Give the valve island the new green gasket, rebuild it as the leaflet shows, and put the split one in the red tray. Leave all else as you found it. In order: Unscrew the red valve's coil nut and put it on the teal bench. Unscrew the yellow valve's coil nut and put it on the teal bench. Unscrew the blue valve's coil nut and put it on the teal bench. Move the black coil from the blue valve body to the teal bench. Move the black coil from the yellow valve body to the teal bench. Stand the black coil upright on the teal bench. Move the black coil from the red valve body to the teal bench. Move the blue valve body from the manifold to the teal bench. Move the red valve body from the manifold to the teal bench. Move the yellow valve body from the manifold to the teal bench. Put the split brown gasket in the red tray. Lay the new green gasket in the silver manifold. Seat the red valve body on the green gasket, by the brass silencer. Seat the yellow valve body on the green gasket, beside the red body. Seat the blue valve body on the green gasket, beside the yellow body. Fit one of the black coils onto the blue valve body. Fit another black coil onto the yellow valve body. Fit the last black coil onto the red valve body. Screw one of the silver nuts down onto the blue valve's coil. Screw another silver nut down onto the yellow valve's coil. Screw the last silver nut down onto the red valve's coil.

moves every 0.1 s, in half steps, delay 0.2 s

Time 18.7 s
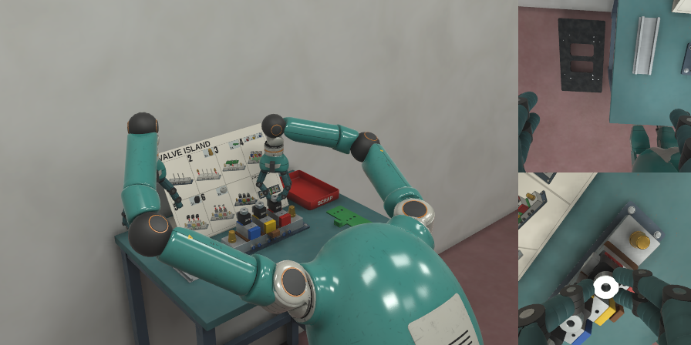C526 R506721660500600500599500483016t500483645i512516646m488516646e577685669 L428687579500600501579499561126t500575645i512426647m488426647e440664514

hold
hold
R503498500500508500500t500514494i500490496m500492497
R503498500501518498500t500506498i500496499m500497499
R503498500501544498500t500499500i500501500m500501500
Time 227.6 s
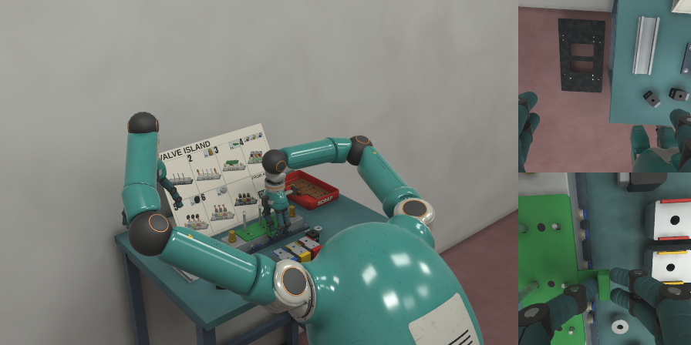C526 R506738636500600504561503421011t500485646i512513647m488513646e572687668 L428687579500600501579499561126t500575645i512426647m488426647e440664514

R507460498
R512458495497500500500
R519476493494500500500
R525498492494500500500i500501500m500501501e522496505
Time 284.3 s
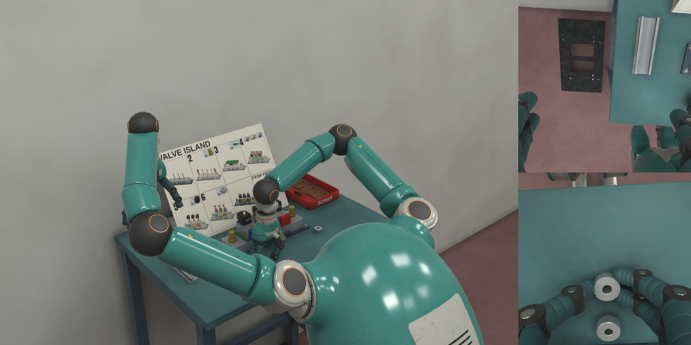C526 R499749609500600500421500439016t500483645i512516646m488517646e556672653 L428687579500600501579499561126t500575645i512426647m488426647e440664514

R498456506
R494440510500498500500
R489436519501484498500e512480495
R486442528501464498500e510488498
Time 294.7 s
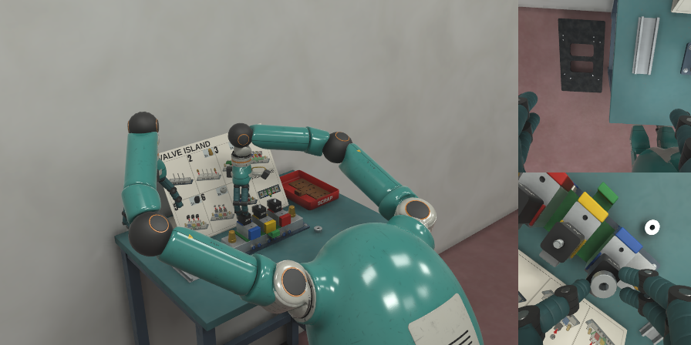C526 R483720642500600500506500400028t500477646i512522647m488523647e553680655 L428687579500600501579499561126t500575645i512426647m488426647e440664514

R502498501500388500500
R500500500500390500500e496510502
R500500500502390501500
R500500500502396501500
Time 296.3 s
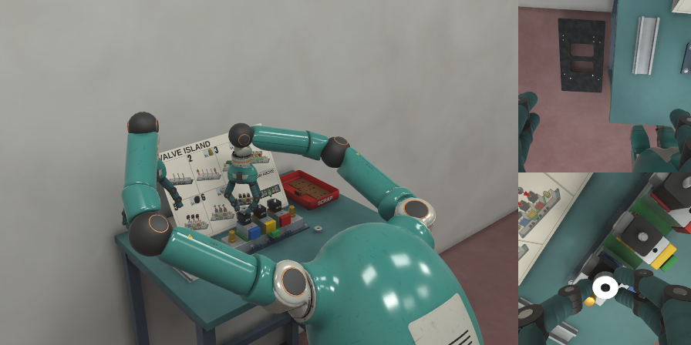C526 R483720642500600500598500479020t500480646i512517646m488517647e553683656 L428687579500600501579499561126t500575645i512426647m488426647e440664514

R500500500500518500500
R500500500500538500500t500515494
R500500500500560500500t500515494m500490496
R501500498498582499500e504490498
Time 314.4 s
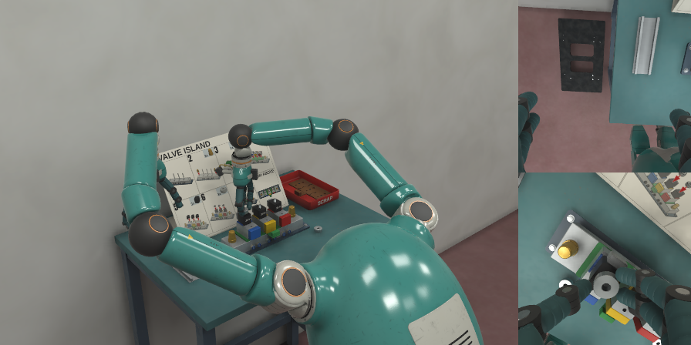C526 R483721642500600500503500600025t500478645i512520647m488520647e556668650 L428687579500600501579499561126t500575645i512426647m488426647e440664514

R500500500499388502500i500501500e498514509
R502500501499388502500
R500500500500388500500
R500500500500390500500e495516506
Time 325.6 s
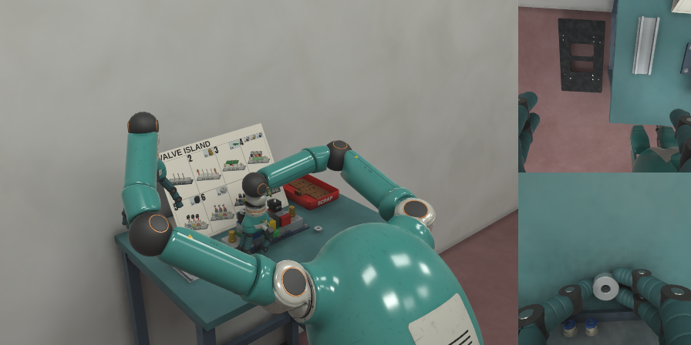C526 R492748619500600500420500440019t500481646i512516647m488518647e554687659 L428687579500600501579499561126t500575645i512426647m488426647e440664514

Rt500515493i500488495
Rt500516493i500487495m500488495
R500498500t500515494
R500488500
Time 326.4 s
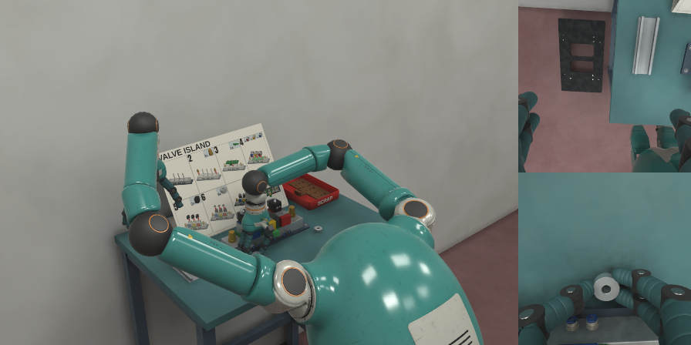C526 R492745619500600500420500440016t500483645i512515646m488516646e555685658 L428687579500600501579499561126t500575645i512426647m488426647e440664514

R500434503
R502432513
R503432524498494499500
R502444531500462500500
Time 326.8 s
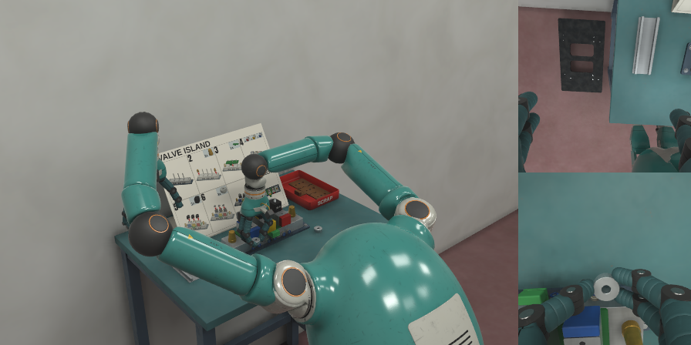C526 R492731620500600500420500440016t500483645i512515646m488516646e557678656 L428687579500600501579499561126t500575645i512426647m488426647e440664514

R503460534500430500500e507496504
R503472534500408500500e508504507
R503476537502396501500e506508508
R503482542502392501500e506514511
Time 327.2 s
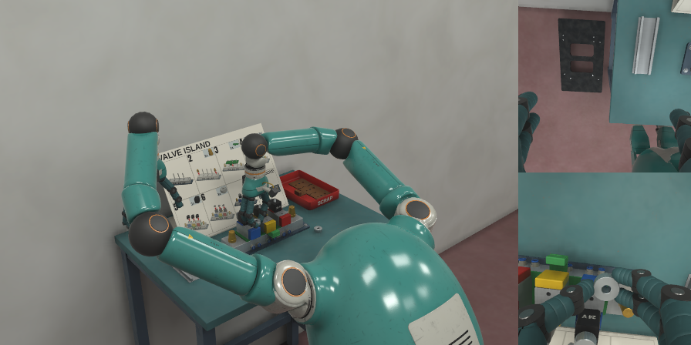C526 R492719626500600499446499416016t500483645i512515646m488516646e559677657 L428686579500600501579499561126t500575645i512426647m488426647e440664514

R503484545502392501500e508516512
R504490548500392500500e508518512
R505490549501392498500e505516510
R505490552502392501500e509514511
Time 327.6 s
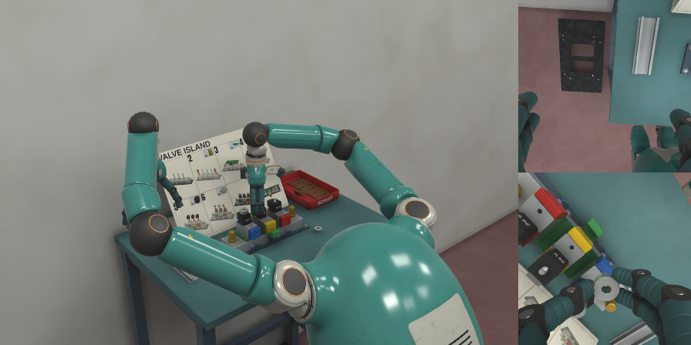C526 R493716635500600500523500403016t500483645i512515646m488516646e560680660 L428687579500600501579499561126t500575645i512426647m488426647e440664514

R504490551502392501500e511510509
R502494541502396501500e514486502
R502502528500410500500e517474499
R503514521500446500500e515492505
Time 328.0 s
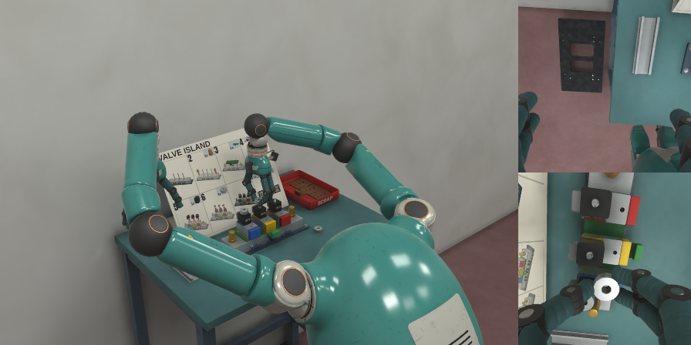C526 R494714645500600500581500441016t500483645i512515646m488516646e562682661 L428687579500600501579499561126t500575645i512426647m488426647e440664514

R503526518502480501500e508510509
R501522511e509510508
hold
hold
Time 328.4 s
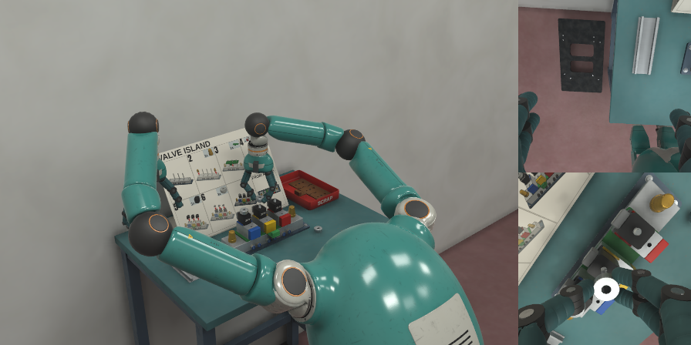C526 R495717651500600500598500481016t500483645i512515646m488516646e565681663 L428687579500600501579499561126t500575645i512426647m488426647e440664514

hold
hold
R499504502
R497508500
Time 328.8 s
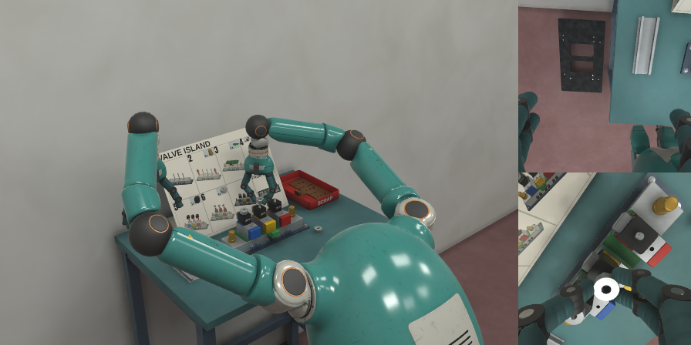C526 R495718651500600500598500480016t500483645i512515646m488516646e565681663 L428687579500600501579499561126t500575645i512426647m488426647e440664514

R497510500
R499510502
R500510500
R500510500
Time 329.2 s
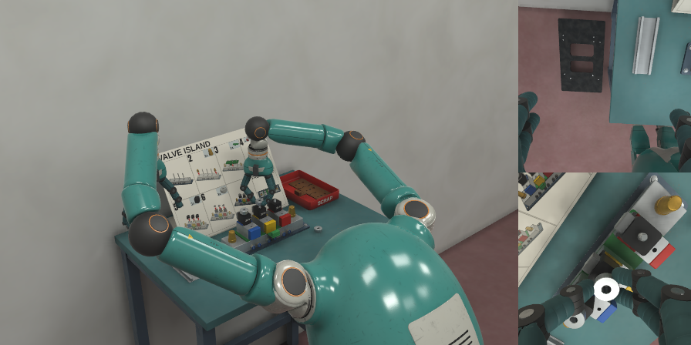C526 R494719651500600500598500480016t500483645i512515646m488516646e565682663 L428687579500600501579499561126t500575645i512426647m488426647e440664514

R500508500
R500508500
hold
R500500500
hold
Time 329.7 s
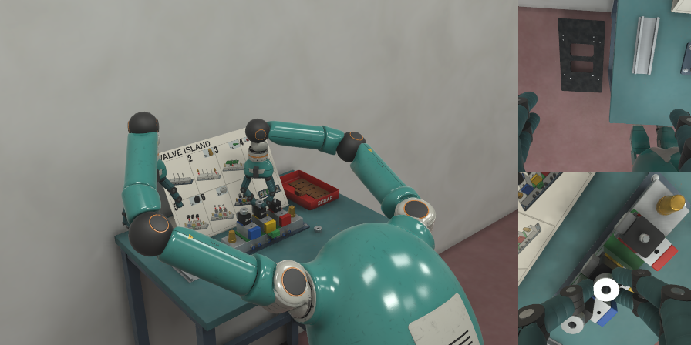C526 R494721651500600500598500480016t500483645i512515646m488516646e565682663 L428687579500600501579499561126t500575645i512426647m488426647e440664514

hold
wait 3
R498500499500514500500
R498500499500528500500
R498502499500544500500
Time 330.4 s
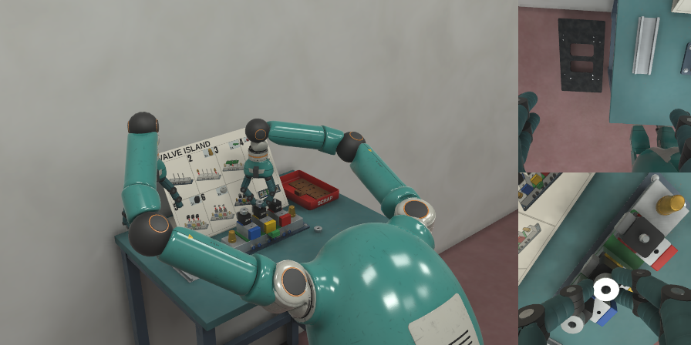C526 R494720651500600500597500476016t500483645i512515646m488516646e565682663 L428687579500600501579499561126t500575645i512426647m488426647e440664514

R498500499500562500500
R498500499498584499500e505488497
R498500499498602499500
R498500499500610500500
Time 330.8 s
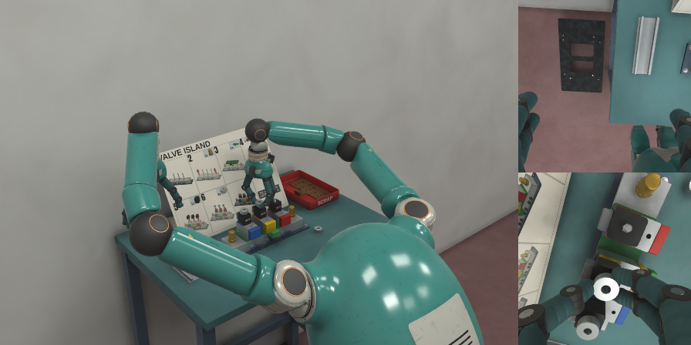C526 R495721651500600500582500443016t500483645i512515646m488516646e565682663 L428687579500600501579499561126t500575645i512426647m488426647e440664514

R498500499500612500500e504484495
R497500497500612500500
R497500497500612500500
R496500499500612500500e505482494
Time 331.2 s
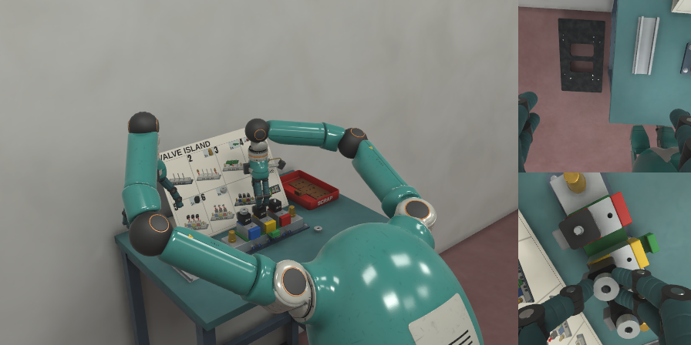C526 R495721651501600500505500400016t500482645i512515646m488516646e566678662 L428687579500600501579499561126t500575645i512426647m488426647e440664514

R496500499500612500500
R496498499500612500500
R496498499500612500500e504484493
R496500499502612501500
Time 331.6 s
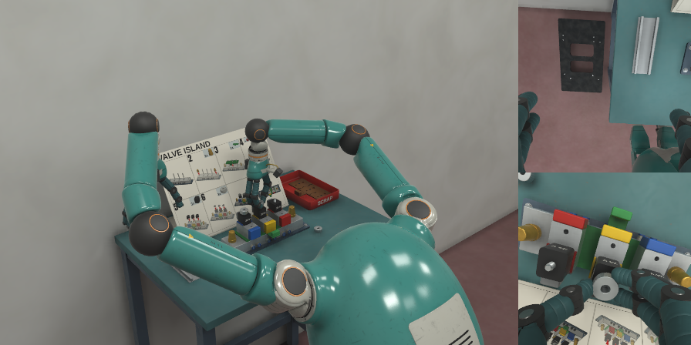C526 R495720651501600500429500429016t500482645i512514646m488515646e567675661 L428686579500600501579499561126t500575645i512426647m488426647e440664514

R496498502502612501500e505480491
R496498502500610500500
R496498502500612500500e503480490
R496498502502612501500t500517493i500489496m500490497
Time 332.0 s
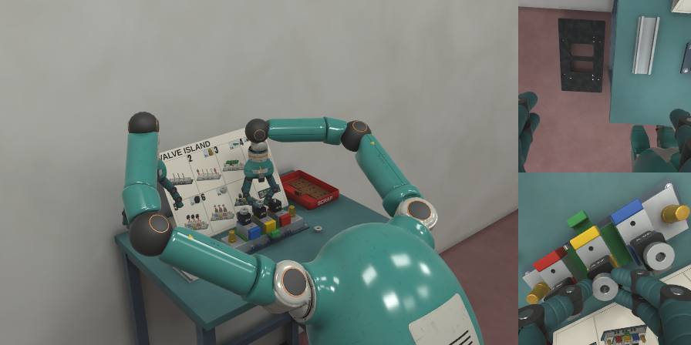C526 R495720651501600500400501505016t500482645i512514646m488515646e568671659 L428687579500600501579499561126t500575645i512426647m488426647e440664514

R496498502502612501500e505478488
R497498500499612502500
R499498502500612500500
R499498502500612500500e502476486
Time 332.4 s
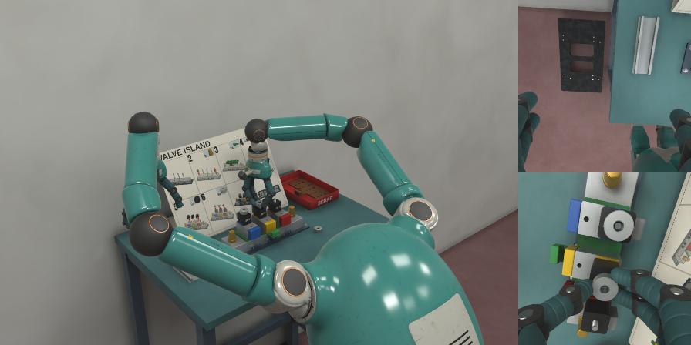C526 R495720651500600500429500570016t500482645i512514646m488515646e568668657 L428687579500600501579499561126t500575645i512426647m488426647e440664514

R497498500500612500500
R499498502500612500500
R499498502500610500500e501494496
R499498502501610498500
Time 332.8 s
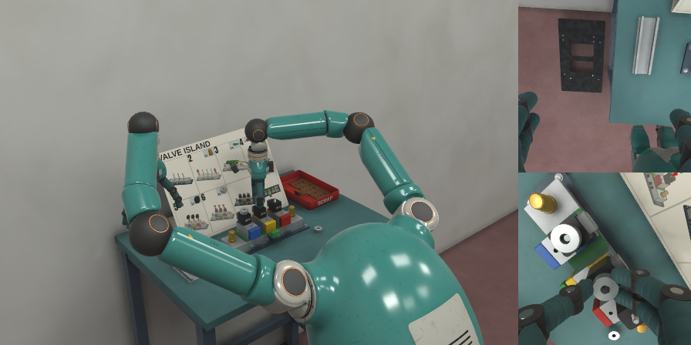C526 R494720651500600500515500599016t500482645i512514646m488516646e569663654 L428687579500600501579499561126t500575645i512426647m488426647e440664514

R499498502501604498500
R500498500500566500500
hold
R500498500500504500500
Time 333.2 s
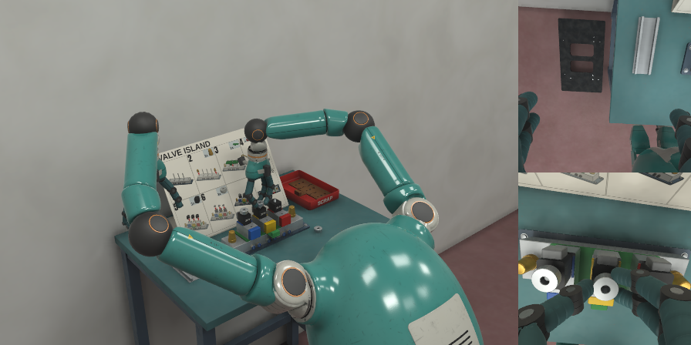C526 R494720651501600500572500569016t500482645i512514646m488516646e568662653 L428687579500600501579499561126t500575645i512426647m488426647e440664514

hold
hold
R500498500500494500500t500513495i500491497m500491497
R500498500500482500500t500504498i500497499m500497499
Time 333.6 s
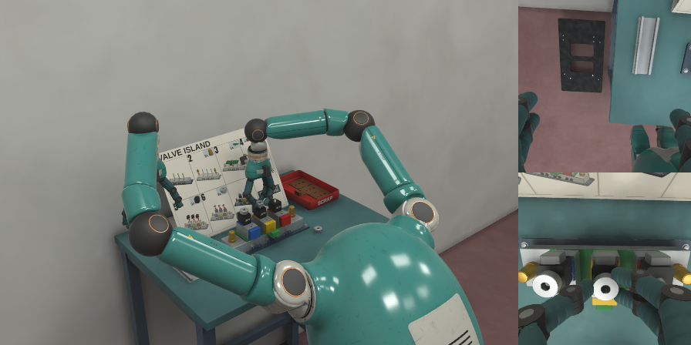C526 R494720651500600500576500566016t500482645i512514646m488516646e569661653 L428687579500600501579499561126t500575645i512426647m488426647e440664514

R500498500502456501500t500499500i500501500m500501500
R500498500500430503500t500498500i500502500m500502500e502506507
R500500500499408502500t500497500i500503500m500503500
R500500500500394500500t500497500i500503500m500504500
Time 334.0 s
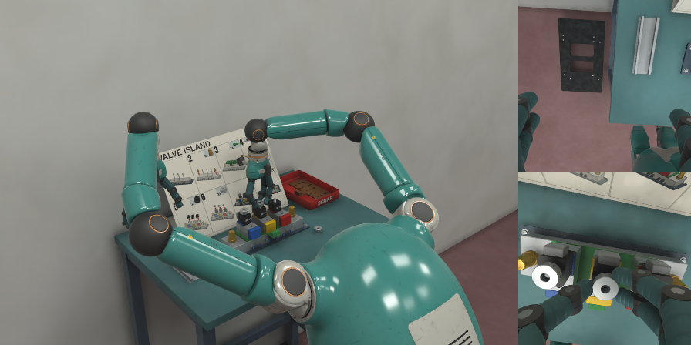C526 R494720651500600500552500586020t500480646i512516647m488518647e569662654 L428687579500600501579499561126t500575645i512426647m488426647e440664514

R500502500500390500500t500497500e497520513
R500500500500390500500t500499500i500504500
R502500501500388500500
R502500501500388500500e499518510
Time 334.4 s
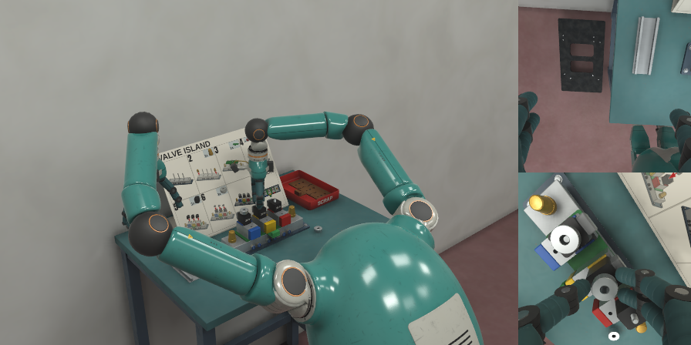C526 R494720651500600500484500599026t500477646i512519647m488521647e569666656 L428687579500600501579499561126t500575645i512426647m488426647e440664514

R500500500500390500500
R498500499500390500500
R500502500500388500500e496516507
R500502500500388500500
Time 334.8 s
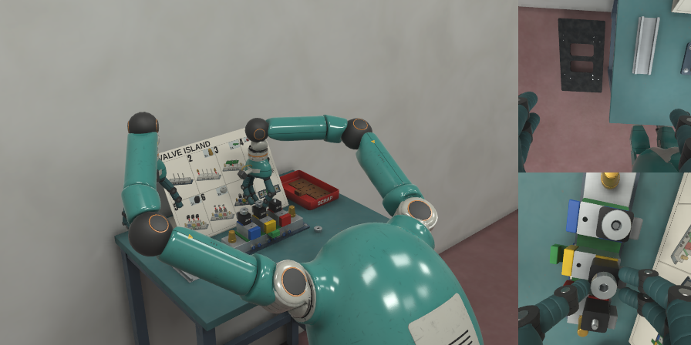C526 R494720651500600500411500546028t500477646i512522647m488521647e568671659 L428687579500600501579499561126t500575645i512426647m488426647e440664514

R500500500502390501500
R500500500500390500500e498516506
R502500501500388500500
R500500500500388500500
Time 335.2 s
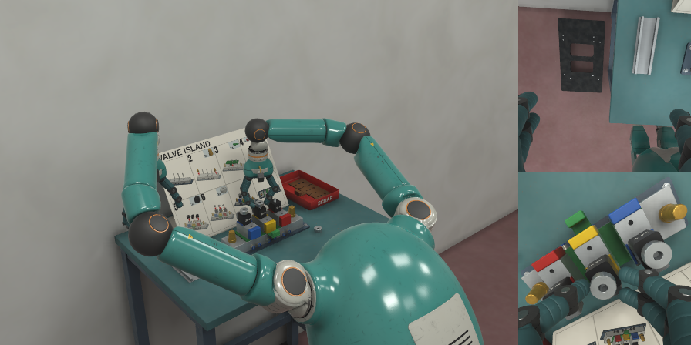C526 R495720651500600500406500465028t500477646i512522647m488521647e567675661 L428687579500600501579499561126t500575645i512426647m488426647e440664514

R500500500500388500500e496514505
R500500500500388500500
R500500500500390500500e499514504
R500502500500390500500
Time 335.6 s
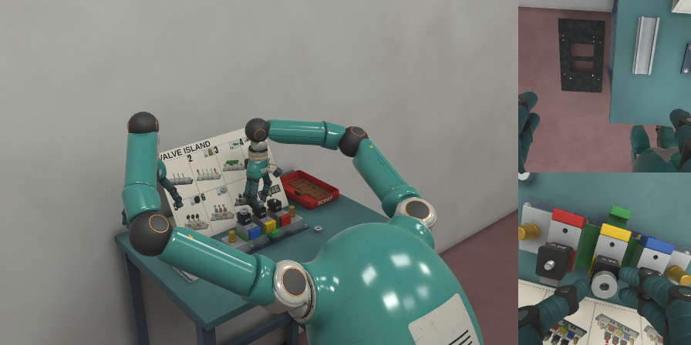C526 R495720651500600500464500407028t500477646i512522647m488521647e566678662 L428686579500600501579499561126t500575645i512426647m488426647e440664514

R500500500500388500500e497512503
R500500500502388501500
R501500498500388503500
R501500498500388500500e497512503
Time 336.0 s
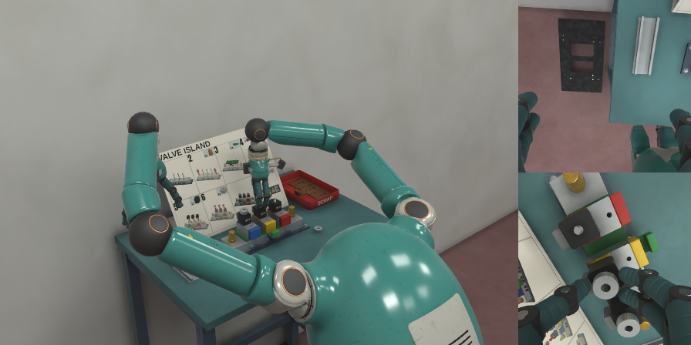C526 R495720651500600500535500406028t500477646i512522647m488521647e565680663 L428687579500600501579499561126t500575645i512426647m488426647e440664514

R500500500500390500500
R500500500500398500500e497504500
R500502500500434500500
hold
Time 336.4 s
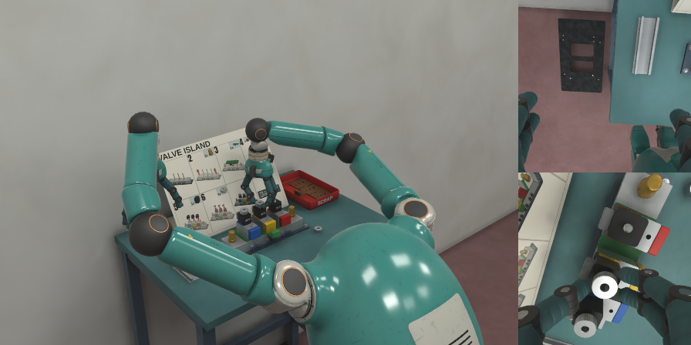C526 R495720651500600500595500470028t500477646i512522647m488521647e565684664 L428687579500600501579499561126t500575645i512426647m488426647e440664514

hold
hold
R502500501500502500500t500505500i500494500m500495500
R502500501500504500500
R500500500500504500500t500505500i500494500m500495500
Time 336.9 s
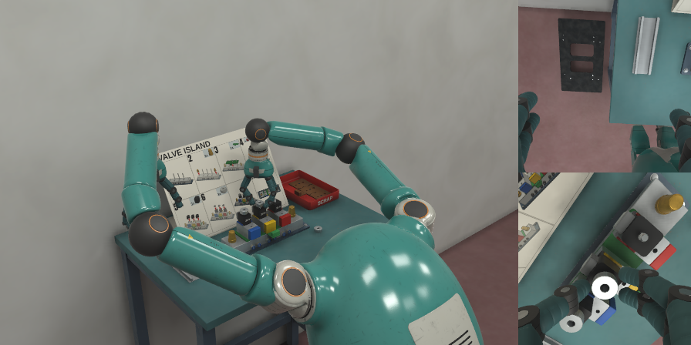C526 R495720651500600500598500481028t500477646i512522647m488521647e565684663 L428687579500600501579499561126t500575645i512426647m488426647e440664514

R500500500500504500500t500502499i500499499m500499499
R500500500500506500500t500507497i500496498m500496498
R500500500500506500500t500513495i500492497m500492497
R500500500500510500500t500516494i500489496m500489496
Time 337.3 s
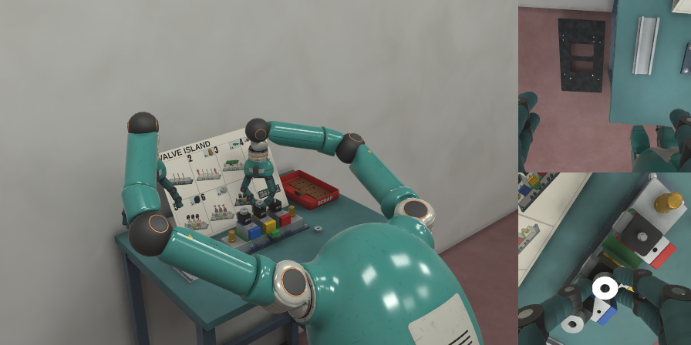C526 R495720651500600500598500478020t500480646i512517647m488517647e565684664 L428687579500600501579499561126t500575645i512426647m488426647e440664514

R500498500500520500500
R501498498500538500500t500515494i500489496m500489496e505484497
R501500498500558500500e512472495
R501498498500582500500
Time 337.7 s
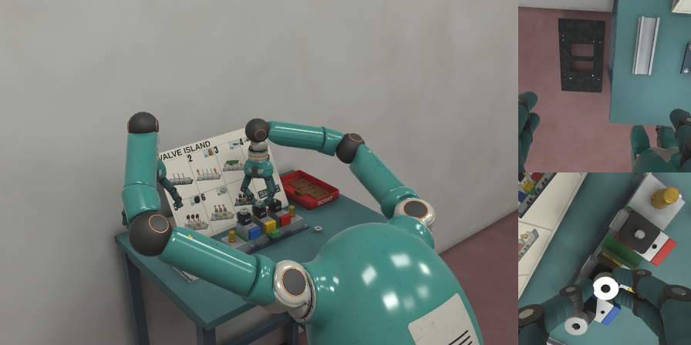C526 R494720651500600500595500469016t500482645i512515646m488516646e565684663 L428687579500600501579499561126t500575645i512426647m488426647e440664514

R501498498500600500500
R501500498498610499500e504484495
R501498498498612499500
R501498498500610500500
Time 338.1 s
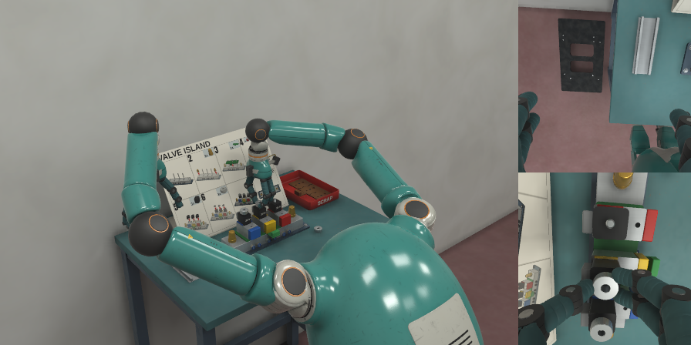C526 R495720651500600500563500422016t500482645i512515646m488516646e566679663 L428687579500600501579499561126t500575645i512426647m488426647e440664514

R501500498500610500500e505482494
R498498499498612499500
R498498499498612499500
R498498499500612500500e504482493
